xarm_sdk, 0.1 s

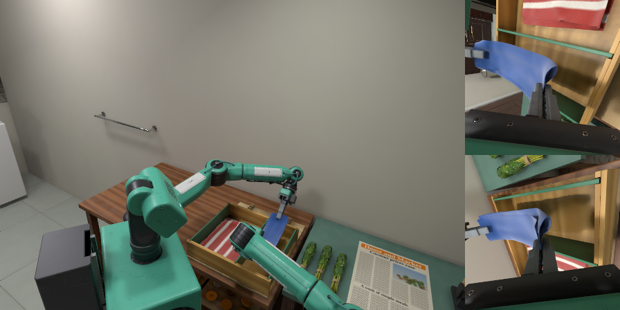R 474 89 163, 56 37 -74, -62 -40 -67, 3. L 667 215 163, -56 -36 -75, 63 40 -67, 3. Base. Camera -6 -568 912, 43 81 -41, 89 -45 5
right.set_servo_cartesian([473.8, 88.6, 162.6, -137.7, 0.1, -57.0])
right.set_gripper_position(22)
left.set_servo_cartesian([666.8, 214.6, 163.4, -138.3, 0.2, 122.9])
left.set_gripper_position(21)
base.move(0.0, 0.0, 0.0)

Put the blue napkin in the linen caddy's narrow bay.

right.set_servo_cartesian([473.4, 88.3, 155.1, -139.1, 0.1, -57.0])
right.set_gripper_position(13)
left.set_servo_cartesian([667.5, 214.5, 155.8, -139.2, 0.2, 123.2])
left.set_gripper_position(15)
base.move(0.0, -0.1, 0.0)
